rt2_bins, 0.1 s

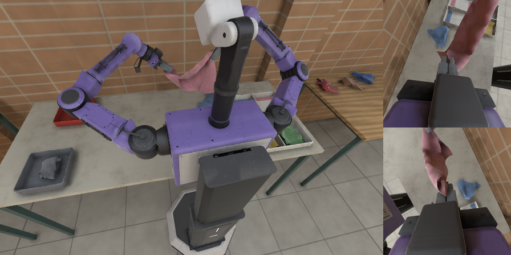R 457 -115 1248, 24 46 -85, 94 -34 8, 6. L 510 97 1174, 9 -72 -69, -100 -8 -5, 6. Base. Camera -306 190 1667, 63 -17 -76, -23 -97 3

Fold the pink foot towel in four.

0 127 126 137 122 130 132 240 127 129 122 126 128 124 250 128 128 128
